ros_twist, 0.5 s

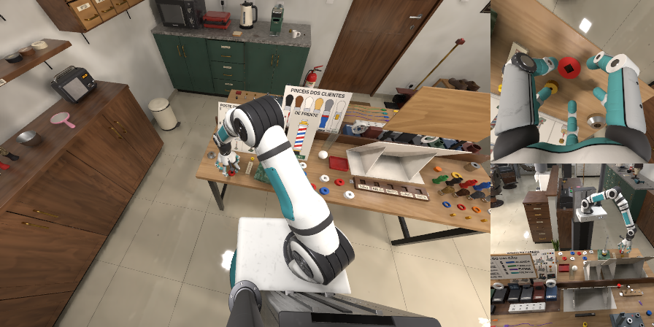R 521 302 53, -4 -6 -100, 52 85 -7, 80, tips 0 -48 147, 46 -15 147, 28 39 147, -28 39 147, -46 -15 147. Base. Camera 13 191 888, 54 2 -84, 3 -100 0

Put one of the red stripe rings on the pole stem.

twist: {linear: {x: 0.004, y: 0.004, z: 0.003}, angular: {x: -0.02, y: 0.00, z: -0.72}}
gripper: {position: 0.084}
thumb: {thumb_x: 0.000, thumb_y: -0.003, thumb_z: 0.000}
index: {index_x: 0.002, index_y: -0.002, index_z: 0.000}
middle: {middle_x: 0.001, middle_y: 0.002, middle_z: 0.000}
ring: {ring_x: -0.001, ring_y: 0.002, ring_z: 0.000}
little: {little_x: -0.002, little_y: 0.000, little_z: 0.000}
cmd_vel: {linear: {x: 0.000, y: 0.000}, angular: {z: 0.000}}
